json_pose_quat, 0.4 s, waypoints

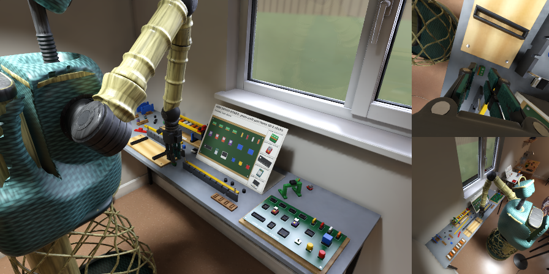R 492 17 788, 0 0 -100, 100 6 0, 27. Base. Camera -218 -926 1515, 62 63 -47, 71 -71 -1
{"arm": {"position": [0.492, 0.017, 0.788], "rotation": [0.000, -0.684, -0.730, 0.000], "gripper": 0.027}, "base": [0.000, 0.000, 0.000]}

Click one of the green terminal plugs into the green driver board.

{"arm": {"position": [0.493, 0.017, 0.756]}}
